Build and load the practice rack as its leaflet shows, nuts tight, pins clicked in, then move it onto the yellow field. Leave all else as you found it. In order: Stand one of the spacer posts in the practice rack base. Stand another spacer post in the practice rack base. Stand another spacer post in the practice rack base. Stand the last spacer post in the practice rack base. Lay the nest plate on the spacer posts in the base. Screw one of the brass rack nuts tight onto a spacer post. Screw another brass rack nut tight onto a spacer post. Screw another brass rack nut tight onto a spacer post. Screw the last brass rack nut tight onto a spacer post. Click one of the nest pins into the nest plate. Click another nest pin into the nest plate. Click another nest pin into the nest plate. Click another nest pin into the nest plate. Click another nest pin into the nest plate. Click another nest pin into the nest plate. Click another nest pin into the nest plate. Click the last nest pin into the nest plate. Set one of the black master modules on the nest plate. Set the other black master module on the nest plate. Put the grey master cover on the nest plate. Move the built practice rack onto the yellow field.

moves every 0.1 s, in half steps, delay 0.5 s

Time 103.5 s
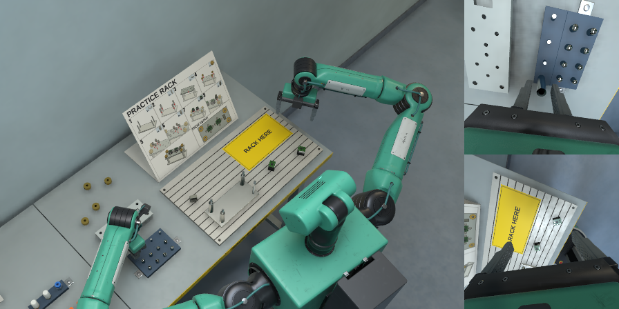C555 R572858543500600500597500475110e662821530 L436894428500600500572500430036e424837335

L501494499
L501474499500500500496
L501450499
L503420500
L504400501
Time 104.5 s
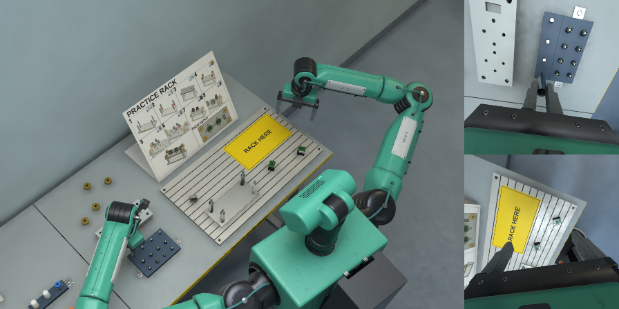C555 R572858543500600500597500475110e662820530 L436884428500600500572500430016e424835336

L595496557
L596498555
L596498555
L596500555e510462601
L597500557e517460605
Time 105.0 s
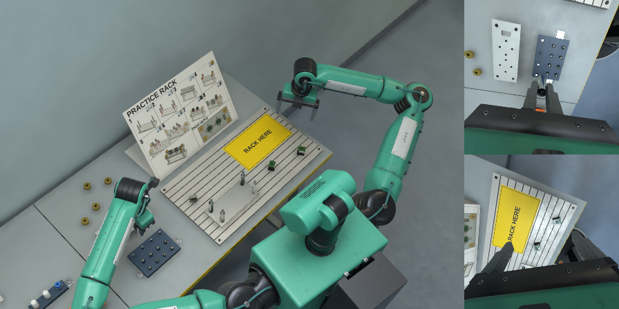C555 R572858543500600500597500475110e662820530 L447863435500600500572500430016e422825346

L597498557e523464608
L596498555e529470608
L596500555e536474606
L596500555e544476606
L595498557e550478603
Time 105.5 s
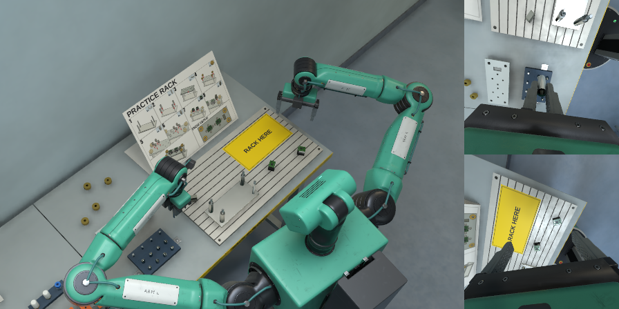C555 R572858543500600500597500475110e662820530 L473863450500600499572500430016e422814373

L593498555e555482599
L594498554e561484594
L594498554e566486590
L593498555e570490586
L589500551
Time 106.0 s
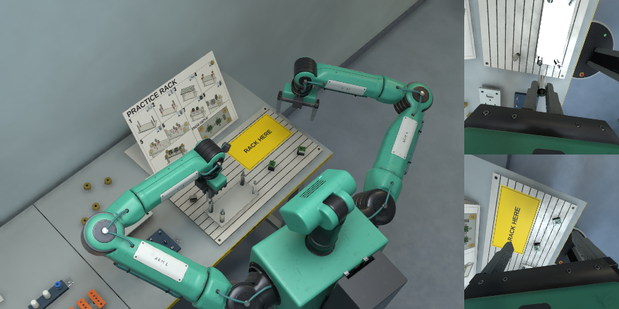C555 R572858543500600500597500475110e662820530 L499863466500600499572500430016e432805402

L568506538
L544512524
L519508512
L504502501
hold
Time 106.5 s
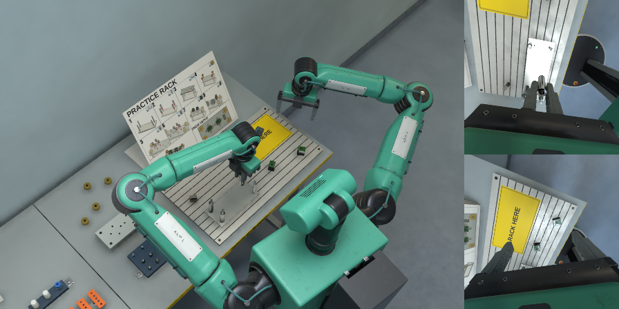C555 R572858543500600500597501475110e662820529 L525863481500600499572500430016e450800428

hold
hold
hold
hold
hold
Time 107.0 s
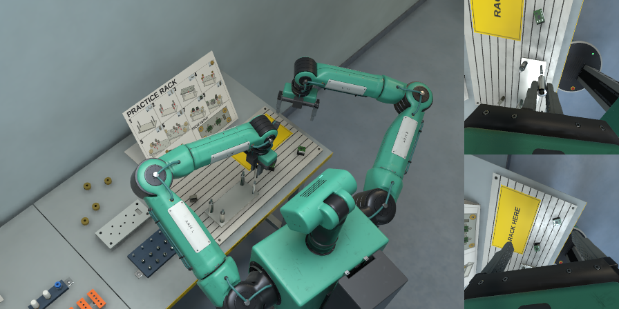C555 R572858543500600500597500475110e662820530 L536865488500600500572500430016e458800437

L498498496
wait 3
L498514496
L498528496
L498532496
L500526497
L500526497
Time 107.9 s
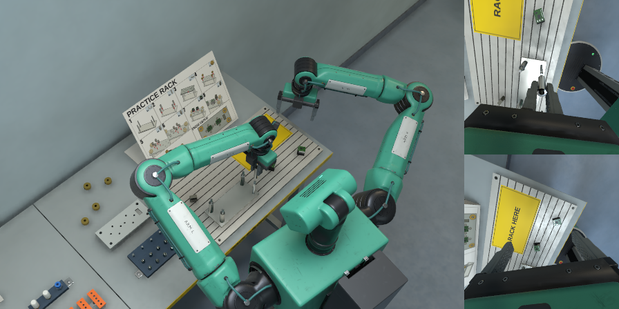C555 R572858543500600500597501475110e662820530 L536865488500600500572500430016e458801437

L500530497
L500544497
L500558497
L500564497e501528514
L500560497
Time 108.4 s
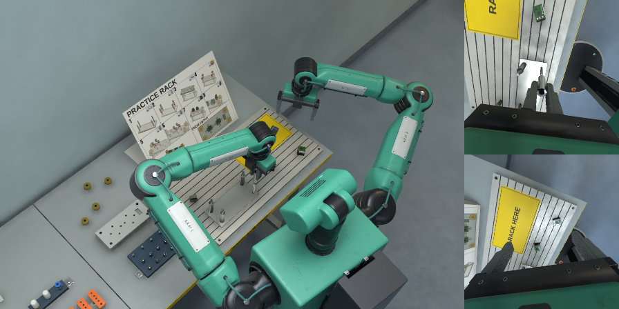C555 R572858543500600500597501475110e662820530 L536872487500600500572500430016e458804438

L500542497
L500524497
L500510497
hold
hold
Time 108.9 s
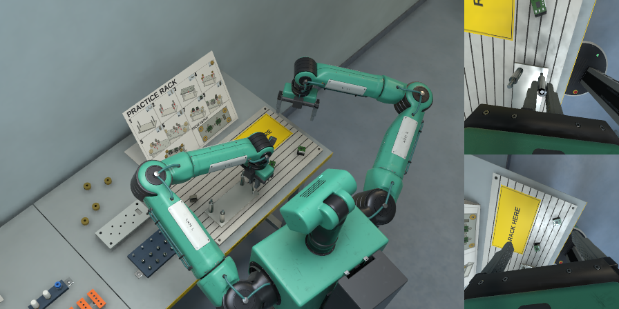C555 R572858543500600500597500475110e662820530 L536887487500600500572500430016e457810441

L500500497500500500515
hold
hold
hold
L500486497
L499466499
